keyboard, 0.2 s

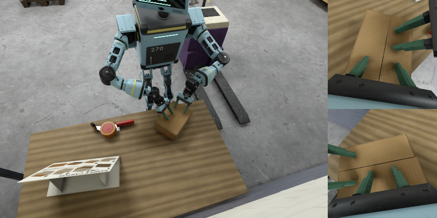R 96 995 576, 54 76 -35, -54 0 -84, 50. L 171 995 628, -33 80 -50, -83 1 56, 72. Base. Camera 1115, 5 84 53, 100 -5 0

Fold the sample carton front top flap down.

L> x1
